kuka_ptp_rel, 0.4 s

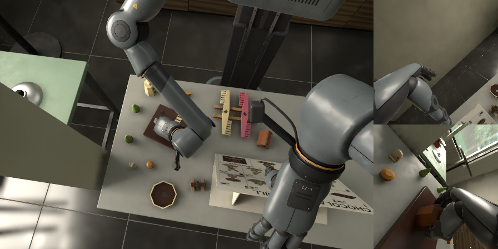R joints 38 40 -74 88 58 -109 155, 407 -236 61, -37 8 -93, -22 -98 1, 52, tips 17 11 124, 27 80 125, 6 79 124, -13 42 57. L joints 94 54 -71 89 -107 77 -122, 612 38 498, 0 0 -100, -100 0 0, 96, tips 17 13 122, 29 -106 123, 6 -107 125, -18 -107 121. Torso joints 857. Base. Camera 647 -84 957, -29 -10 -95, -27 96 -2

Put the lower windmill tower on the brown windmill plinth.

R: PTP_REL {A1 -0.07, A2 -0.08, A3 -0.04, A4 0.05, A5 -0.05, A6 0.00, A7 0.15}
R: GRIP(56.6)
R: SET_thumb({thumb_x -2.1, thumb_y -24.6, thumb_z 3.1})
R: SET_index({index_x 1.0, index_y 15.1, index_z 2.3})
R: SET_middle({middle_x 0.0, middle_y 13.6, middle_z 2.5})
L: PTP_REL {A1 -0.01, A2 0.08, A3 0.02, A4 0.10, A5 0.01, A6 0.00, A7 0.03}
